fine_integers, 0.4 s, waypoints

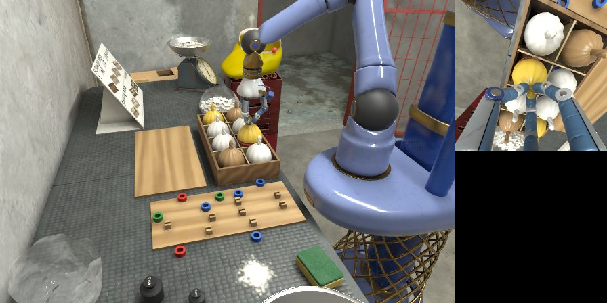R 311 -272 146, 2 1 -100, 99 -15 2, 8, tips 0 -12 146, 10 6 147, -11 6 146. Base. Camera 591 661 632, -18 -83 -53, -98 22 -1
31140,-27171,14606,23817,20395,276,811,0,-1221,14572,994,586,14671,-1080,610,14622,0,0,0

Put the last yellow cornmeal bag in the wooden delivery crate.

31122,-27140,12492,23802,20403,265,0,0,-364,14118,-235,-49,14008,107,-22,13966,3,11,0
